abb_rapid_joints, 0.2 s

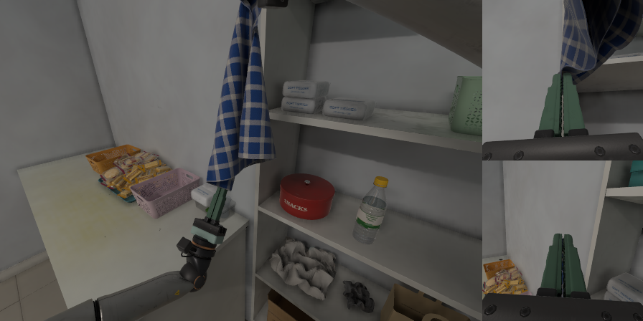R joints 135 23 -86 81 46 -57 -115, 572 -59 1477, 97 19 16, 19 -98 1, 2. L joints 59 16 -86 68 -101 -67 -17, 596 -1 1053, 54 -35 76, -61 -79 7, 2. Torso joints 281. Head -5 24. Camera 132 -8 1336, 91 -8 -41, -9 -100 0
T_ROB_R: MoveAbsJ [135.2,23.4,-86.1,81.0,46.3,-57.0,-114.7], vmax, fine, tool0;
T_ROB_R: g_MoveTo 1.8;
T_ROB_L: MoveAbsJ [59.5,15.7,-86.3,67.9,-100.9,-67.4,-16.8], vmax, fine, tool0;
T_ROB_L: g_MoveTo 2.0;
Set_torso [281.4];
Set_head [-5.0,24.0];

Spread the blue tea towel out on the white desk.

T_ROB_R: MoveAbsJ [132.5,25.3,-87.0,82.1,44.6,-54.2,-114.4], vmax, fine, tool0;
T_ROB_R: g_MoveTo 4.3;
T_ROB_L: MoveAbsJ [61.9,25.6,-87.6,82.6,-96.2,-61.0,-14.8], vmax, fine, tool0;
T_ROB_L: g_MoveTo 4.9;
Set_head [-5.1,24.1];
